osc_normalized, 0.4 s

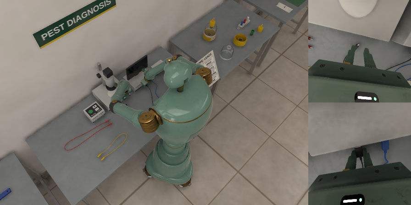R 528 -164 40, 25 0 -97, 0 -100 0, 20. L 513 84 98, 10 0 -99, 0 -100 0, 26. Base. Camera -465 669 1854, 38 -36 -85, -68 -73 0

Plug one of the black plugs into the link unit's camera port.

[0.059, -0.002, -0.005, 0.004, -0.008, 0.000, 1.00, 0.000, 0.000, 0.000, 0.000, 0.000, 0.000, 0.52, -0.001, -0.001, -0.001]
